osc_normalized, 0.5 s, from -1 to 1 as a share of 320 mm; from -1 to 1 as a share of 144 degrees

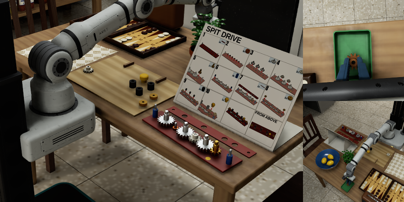R 884 -12 35, 31 0 -95, 1 -100 1, 17. Base. Camera -783 -1266 920, 63 60 -50, 70 -71 3

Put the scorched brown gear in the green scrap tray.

[0.001, 0.000, -0.034, 0.000, 0.000, 0.000, 0.85, 0.000, 0.000, 0.000]
